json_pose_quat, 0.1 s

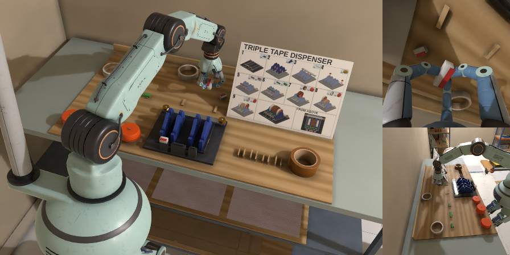R 627 -144 65, 1 0 -100, -3 100 0, 15, tips 0 -20 133, 11 7 132, -10 8 132. Base. Camera -612 -445 1035, 69 21 -69, 32 -95 3
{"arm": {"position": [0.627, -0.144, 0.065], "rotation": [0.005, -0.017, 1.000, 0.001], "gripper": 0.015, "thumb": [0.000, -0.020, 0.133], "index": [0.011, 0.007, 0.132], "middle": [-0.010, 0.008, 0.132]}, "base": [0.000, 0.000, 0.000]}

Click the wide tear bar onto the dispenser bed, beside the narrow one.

{"arm": {"position": [0.618, -0.142, 0.074], "rotation": [0.002, 0.066, 0.998, -0.002], "gripper": 0.000, "thumb": [0.000, -0.015, 0.129], "index": [0.010, 0.002, 0.130], "middle": [-0.008, 0.001, 0.129]}}
